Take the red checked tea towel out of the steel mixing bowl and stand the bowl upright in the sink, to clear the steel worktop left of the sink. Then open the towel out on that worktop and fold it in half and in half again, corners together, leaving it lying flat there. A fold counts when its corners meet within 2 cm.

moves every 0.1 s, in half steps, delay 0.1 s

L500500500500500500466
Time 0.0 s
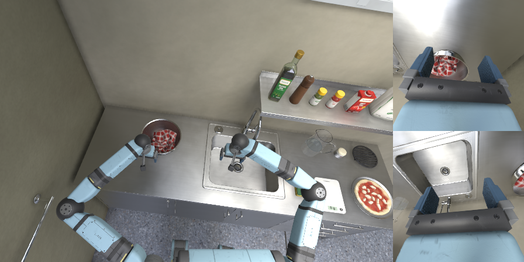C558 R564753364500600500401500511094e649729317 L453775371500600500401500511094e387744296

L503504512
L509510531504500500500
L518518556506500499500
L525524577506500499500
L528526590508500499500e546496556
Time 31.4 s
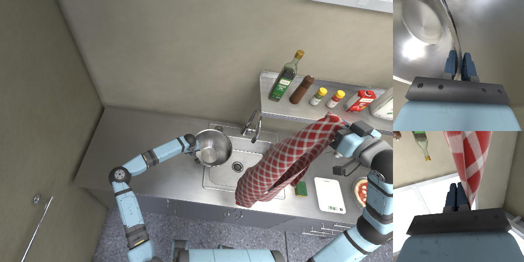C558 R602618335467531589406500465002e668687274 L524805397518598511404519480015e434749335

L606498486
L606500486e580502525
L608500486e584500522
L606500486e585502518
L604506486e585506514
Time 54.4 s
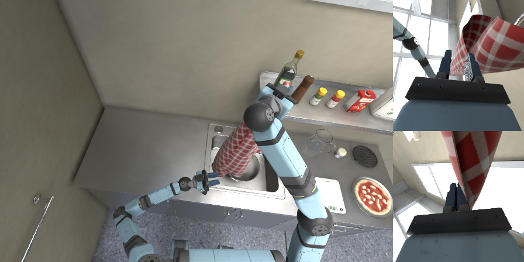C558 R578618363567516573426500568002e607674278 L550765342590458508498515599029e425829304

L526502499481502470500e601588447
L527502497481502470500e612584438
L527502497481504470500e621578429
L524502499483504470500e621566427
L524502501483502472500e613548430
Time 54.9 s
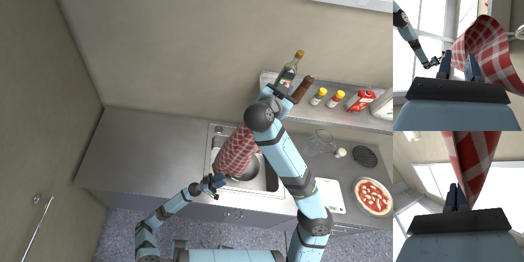C558 R578618363567516573426500568002e607674278 L558765342573434515510533594029e461856285

L522500504485502476500e595530444
L519494510488502481500e574516466
L518488518e549502497
L515484524498500498500e524492519
L508490515e508492517
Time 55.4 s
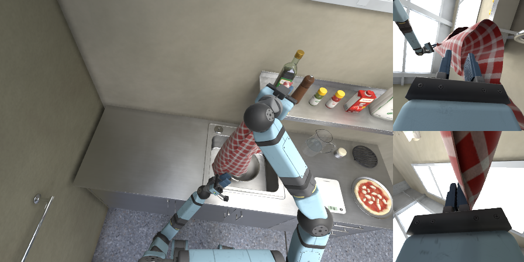C558 R578618363567516573426500568002e607674278 L563764345562424521518540590029e479859279

L502498504
hold
hold
hold
hold
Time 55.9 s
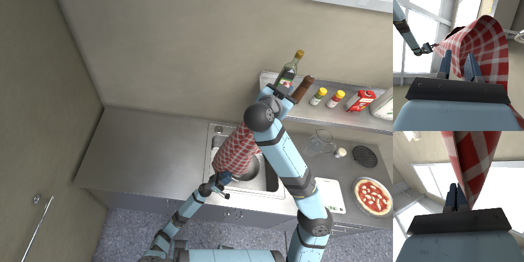C558 R578618363567516573426500568002e607674278 L564763346562424522518540590029e479859280

hold
hold
L500484500
L500468502e508490519
L500462504
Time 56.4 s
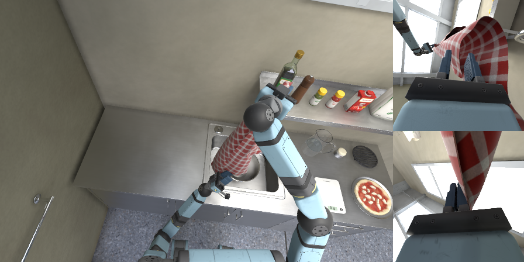C558 R578618363567516573426500568002e607674278 L564761346562424522518540590029e479858281

L497462506
L491468509
L482480514
L478490518
L476498519
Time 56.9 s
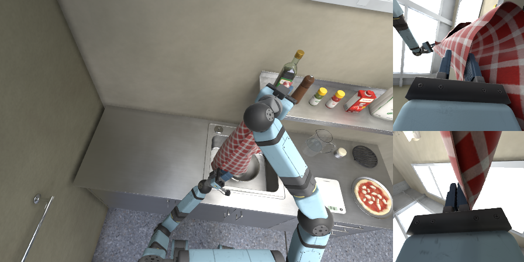C558 R578618363567516573426500568002e607673278 L562753348562424522518540590029e477855289

L476502519
L478502518
L487500513
hold
hold
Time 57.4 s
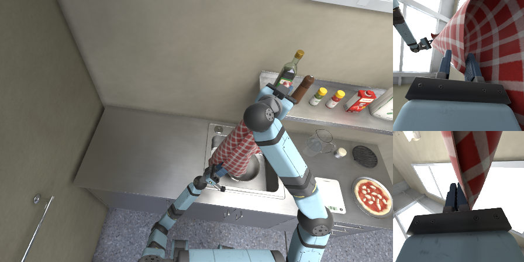C558 R578618363567516573426500568002e607673278 L556753353562424522518540590029e474854290

hold
hold
hold
hold
hold
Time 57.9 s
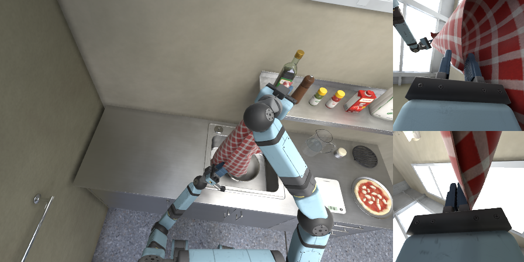C558 R578618363567516573426500568002e607673278 L556753353562424522518540590029e474854290

hold
hold
hold
hold
hold
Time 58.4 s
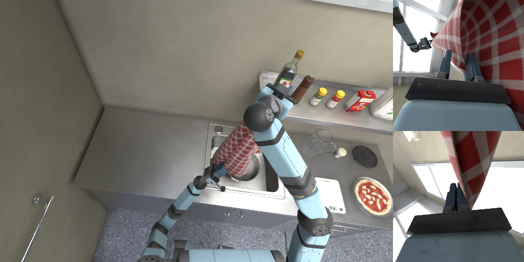C558 R578618363567516573426500568002e607673278 L556753353562424522518540590029e474854290

hold
hold
hold
hold
hold
hold
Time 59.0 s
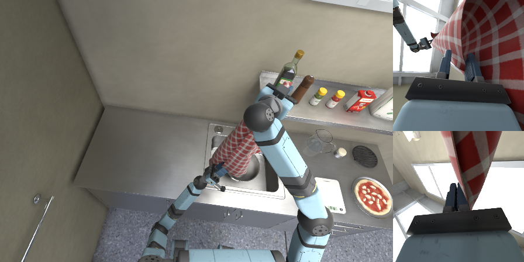C558 R578618363567516573426500568002e607673278 L556752353562424522518540590029e474854290

hold
hold
L500494504
L501490508500500500470
L501492506
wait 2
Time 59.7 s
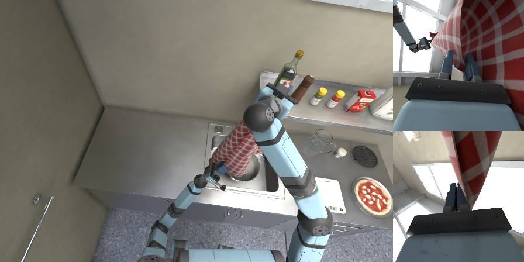C558 R578618363567516573426500568002e607673278 L556751354562424522518540590002e474853292

hold
hold
hold
hold
hold
